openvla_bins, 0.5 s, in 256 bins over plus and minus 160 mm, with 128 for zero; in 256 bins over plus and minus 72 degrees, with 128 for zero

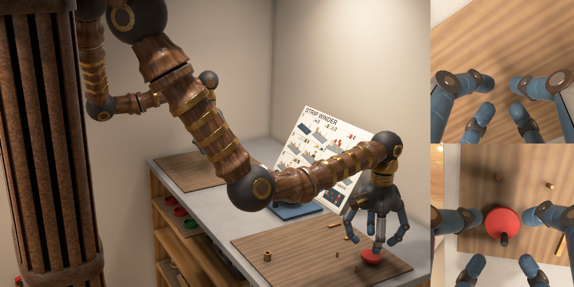R 448 271 1340, 0 93 36, 16 -36 92, 74, tips 0 -47 179, 47 0 179, 0 46 179, -46 0 179. L -25 22 1925, 1 93 36, -75 24 -61, 33, tips 0 26 178, 27 0 179, 0 -26 178, -27 0 179. Base. Camera 826, -1 -93 -36

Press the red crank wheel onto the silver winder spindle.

128 158 140 128 128 128 95 128 128 128 127 128 128 128 128 128 129 128 128 128 128 128 128 128 128 43 128 128 128 128 128 128 128 128 128 128 128 128 128 128 128
